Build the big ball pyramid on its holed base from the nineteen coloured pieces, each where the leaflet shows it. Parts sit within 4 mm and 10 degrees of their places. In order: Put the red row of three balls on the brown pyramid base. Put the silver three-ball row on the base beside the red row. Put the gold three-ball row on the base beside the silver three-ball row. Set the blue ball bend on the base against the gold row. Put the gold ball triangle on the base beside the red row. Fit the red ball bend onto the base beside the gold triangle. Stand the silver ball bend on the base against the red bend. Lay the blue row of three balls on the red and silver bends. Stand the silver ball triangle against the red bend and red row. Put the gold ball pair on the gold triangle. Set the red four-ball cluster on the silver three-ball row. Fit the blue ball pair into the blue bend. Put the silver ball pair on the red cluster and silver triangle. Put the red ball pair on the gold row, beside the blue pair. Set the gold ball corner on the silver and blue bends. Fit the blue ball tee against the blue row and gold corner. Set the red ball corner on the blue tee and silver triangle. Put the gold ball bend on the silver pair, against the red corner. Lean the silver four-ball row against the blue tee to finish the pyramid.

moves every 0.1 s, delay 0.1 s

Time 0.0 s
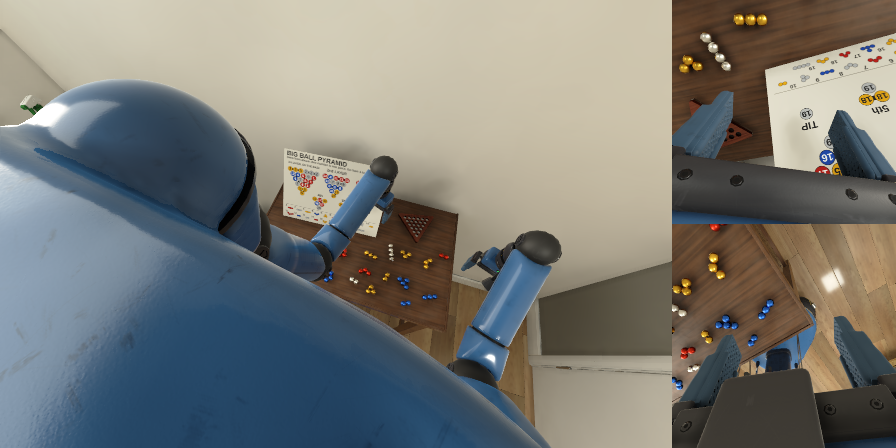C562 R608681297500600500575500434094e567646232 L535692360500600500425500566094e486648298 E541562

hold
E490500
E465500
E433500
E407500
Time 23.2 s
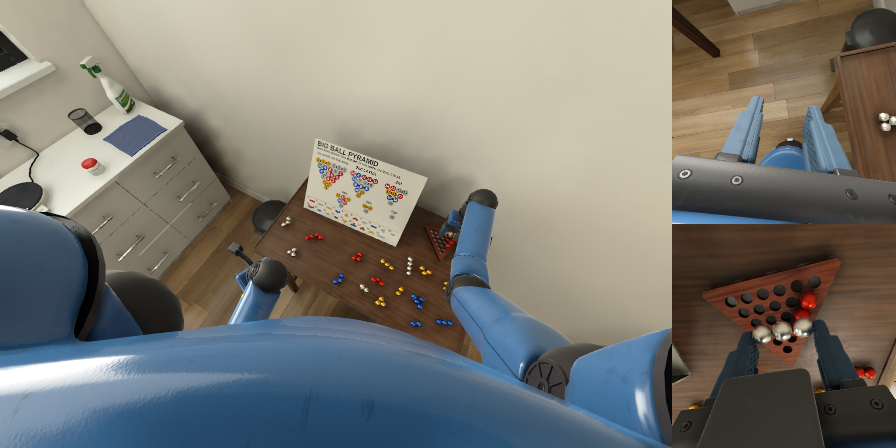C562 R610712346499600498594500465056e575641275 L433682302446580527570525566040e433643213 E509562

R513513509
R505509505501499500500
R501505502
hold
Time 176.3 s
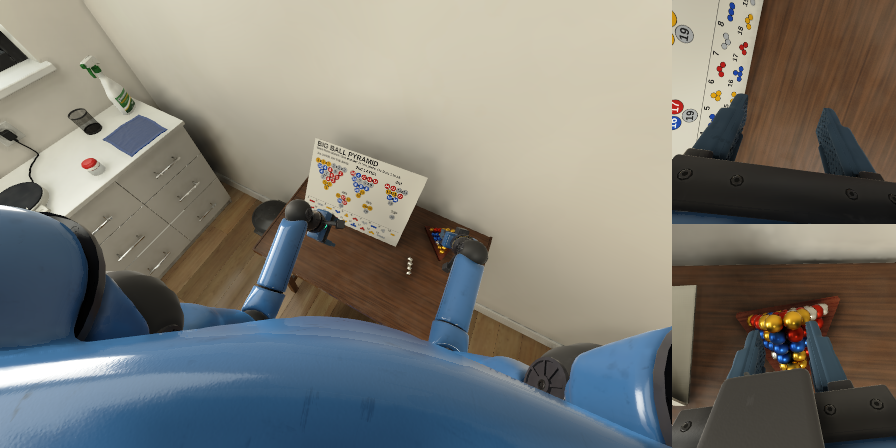C562 R606705344518577561595501470043e557653237 L501700343545588514464532413068e451652258 E509562

R469486473485498505500
R463498476480497507500
R461508480478497507500
R460513483477497508500
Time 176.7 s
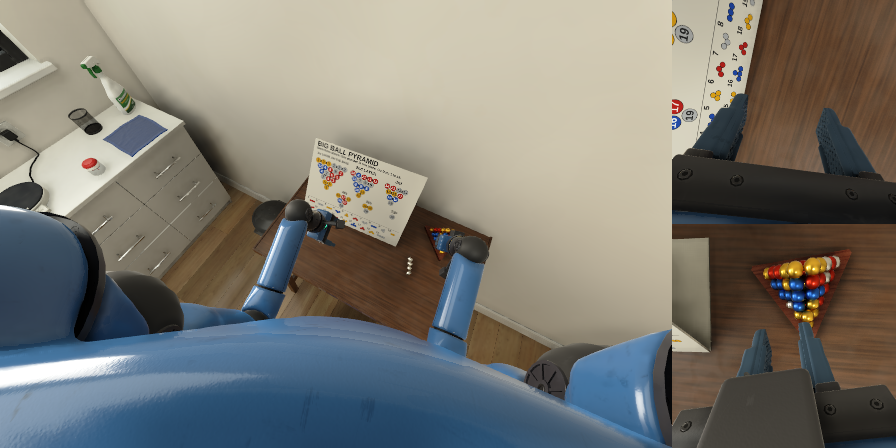C562 R593699333511589544596502472030e556653234 L501700343545588515464533413068e452652258 E509562

R461518486478496508500
R465523488481496507500
R475528491486498505500
R485529495492499504500
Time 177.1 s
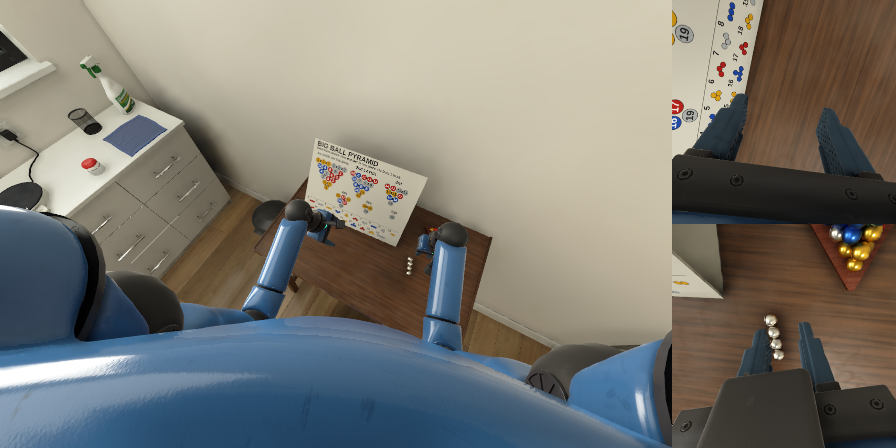C562 R575708325499599512597504477030e557652241 L501700343545588514464533413068e452652258 E509562

R492523498496499502500
R496514500
R499507501
hold
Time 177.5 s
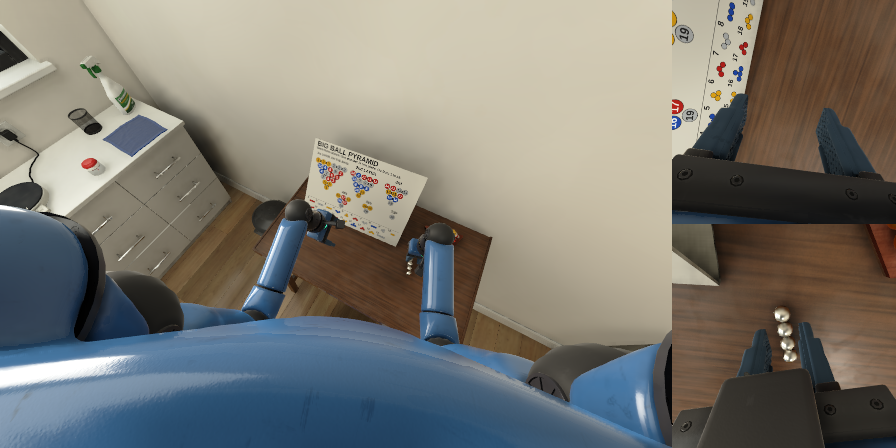C562 R572717325496600506597505477030e558652243 L501700343545588514464533413068e452652258 E509562

hold
hold
R500505501
R500511503500501500500
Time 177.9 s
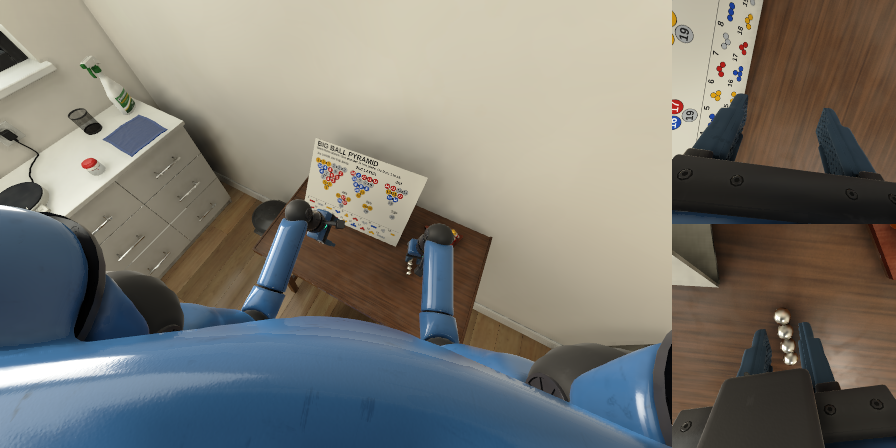C562 R572718325496600506597505477030e558652243 L501700343545588514464533413068e452652258 E509562

R499514503
R499513502
R499509501
R499505500
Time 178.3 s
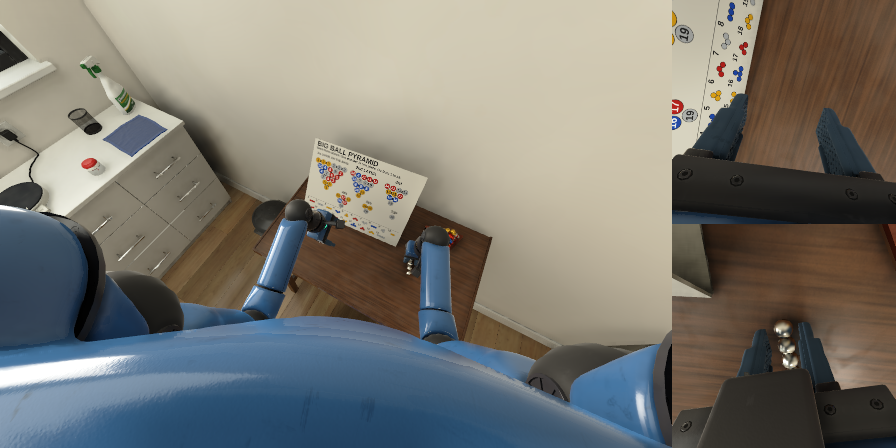C562 R572724326496600506597505476030e558652245 L501700343545588514464533413068e452652258 E509562

R500502499
R500501499
hold
R500500500500500501470
hold
